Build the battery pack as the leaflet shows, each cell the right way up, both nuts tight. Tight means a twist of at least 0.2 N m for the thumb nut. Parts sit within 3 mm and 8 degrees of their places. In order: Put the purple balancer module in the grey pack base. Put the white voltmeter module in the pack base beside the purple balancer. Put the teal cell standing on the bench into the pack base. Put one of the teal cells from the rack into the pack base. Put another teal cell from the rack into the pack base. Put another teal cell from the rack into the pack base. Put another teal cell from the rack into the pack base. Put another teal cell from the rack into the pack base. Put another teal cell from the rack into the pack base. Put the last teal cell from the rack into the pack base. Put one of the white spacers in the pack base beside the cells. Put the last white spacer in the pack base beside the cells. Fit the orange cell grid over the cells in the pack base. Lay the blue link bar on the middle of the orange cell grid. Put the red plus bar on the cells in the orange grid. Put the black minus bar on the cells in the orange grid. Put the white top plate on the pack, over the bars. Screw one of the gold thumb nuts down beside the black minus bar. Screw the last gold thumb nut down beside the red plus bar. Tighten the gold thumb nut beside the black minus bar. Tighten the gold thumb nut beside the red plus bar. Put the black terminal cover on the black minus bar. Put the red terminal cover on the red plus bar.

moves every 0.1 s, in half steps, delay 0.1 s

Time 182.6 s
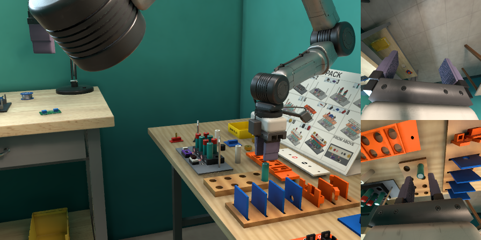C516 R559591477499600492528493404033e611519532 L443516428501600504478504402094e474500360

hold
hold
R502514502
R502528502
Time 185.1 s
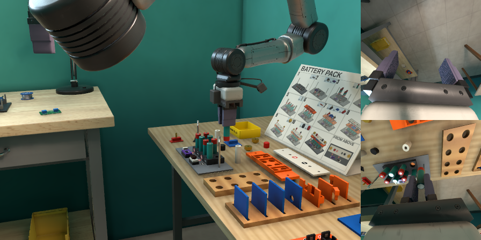C516 R535577509499600492528493404017e598516554 L443516428501600504478504402094e474500360

R487552516
R495538503
R500522500
R502512500
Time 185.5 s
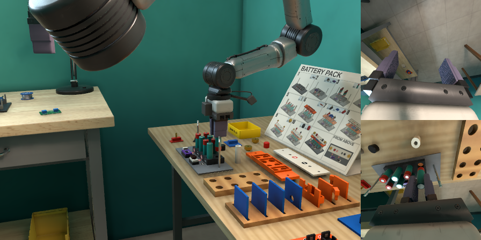C516 R531588514499600492528493404017e595518554 L443516428501600504478504402094e474500360

R502508500
R502504500
R500502500
hold
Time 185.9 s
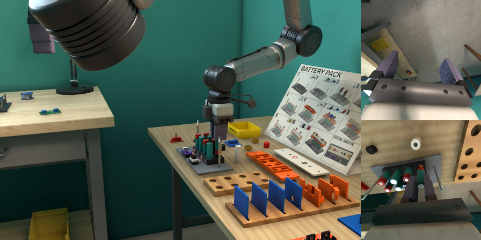C516 R531590514499600492528493404017e595518554 L443516428501600504478504402094e474500360

hold
hold
R500504500
R500510500
R500512500
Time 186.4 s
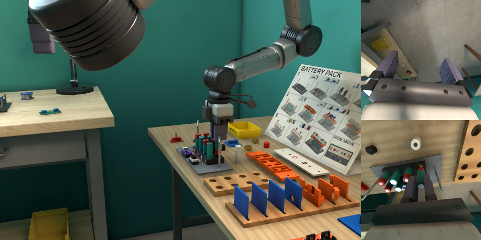C516 R531590514499600492528493404017e594518553 L443516428501600504478504402094e474500360

R502512500
R500510500
R500510500
R500512500
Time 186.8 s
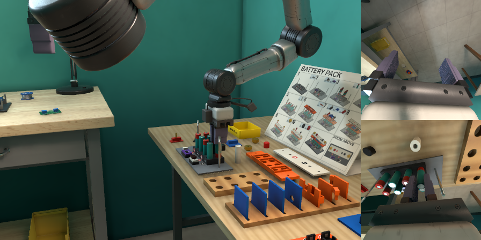C516 R531593514499600492528493404017e594519553 L443516428501600504478504402094e474500360

R500512500
R500510500
R500510500
R500510500
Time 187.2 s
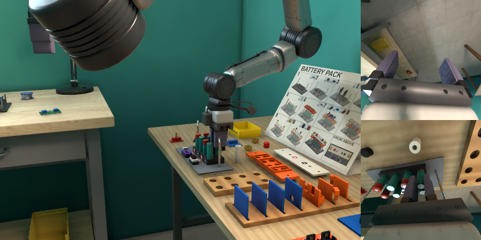C516 R531595514499600492528493404017e594519552 L443516428501600504478504402094e474500360

hold
hold
R500500500500500500514
R500500500500500500507
hold
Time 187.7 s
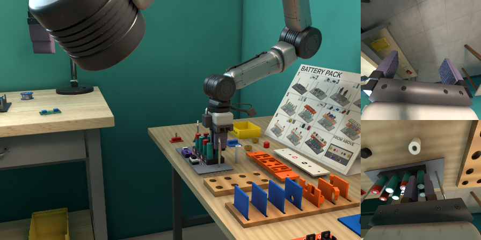C516 R531596514499600492528493404017e593520552 L443516428501600504478504402094e474500360

hold
hold
hold
R500492500
R500480500
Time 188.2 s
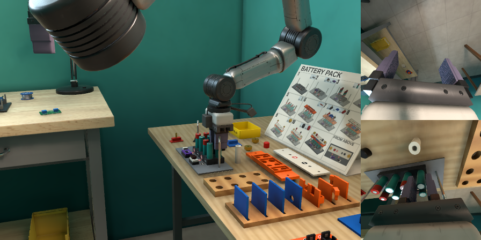C516 R531596514499600492528493404024e593520552 L443516428501600504478504402094e474500360

R502458502
R507444505500500500509
R527450509
R548468514
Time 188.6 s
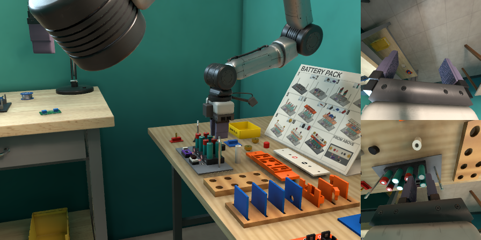C516 R532587515498600492528493404024e595517554 L443516428501600504478504402094e474500360

R562492516
R562514516
R547530511
R526538505
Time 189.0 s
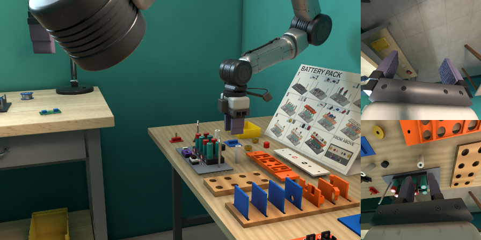C516 R544586518499600492528493404033e604510559 L443516428501600504478504403094e474500360

R510532502
R502522500
R500514500
R500508498
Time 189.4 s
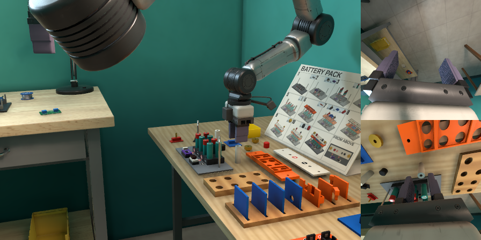C516 R546593519499600492528493404033e605510558 L443516428501600504478504402094e474500360

R500504498
hold
hold
hold
R500510502
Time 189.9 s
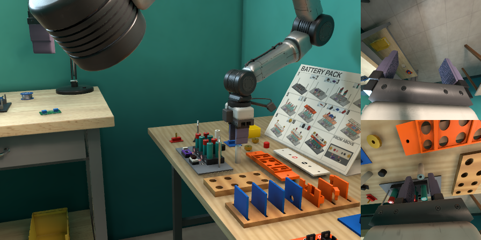C516 R547593518499600492528493404033e605511558 L443516428501600504478504402094e474500360

R502522502
R502528502
R500526500500500500475
R500520500
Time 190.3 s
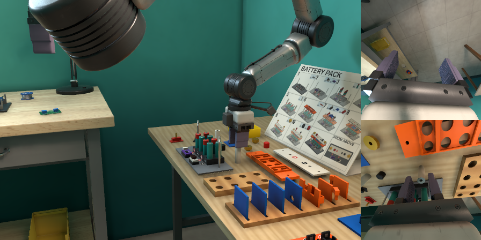C516 R547597519499600492528493404033e604512557 L443516428501600504478504402094e474500360

R500514500
hold
hold
hold
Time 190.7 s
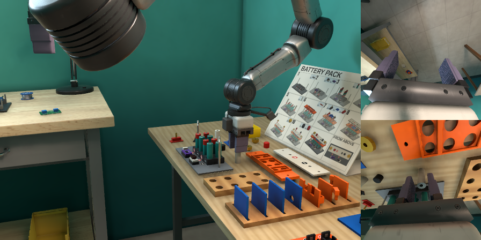C516 R547600519499600492528493404026e603513555 L443516428501600504478504402094e474500360

hold
hold
hold
R500488500
R500470500
